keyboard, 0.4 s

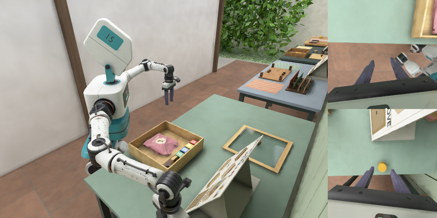R 6 713 375, 0 100 1, 62 0 -78, 62. L 24 665 1323, 0 100 0, -53 -1 -85, 60. Base. Camera 801, -1 48 88, 100 3 0

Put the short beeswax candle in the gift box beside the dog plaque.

R> d1 f2 s1
